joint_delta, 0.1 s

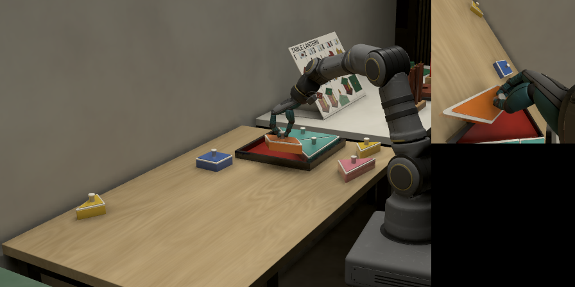R joints 26 15 -14 94 40 52 -69, 482 -216 914, 0 -1 -100, 98 19 0, 7, tips 13 29 104, 17 49 105, 4 49 105. Torso joints 404. Base. Camera -189 1501 1497, 44 -84 -31, -89 -45 -4

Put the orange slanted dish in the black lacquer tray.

R540568497408521556462493t500509497i500494498m500496498
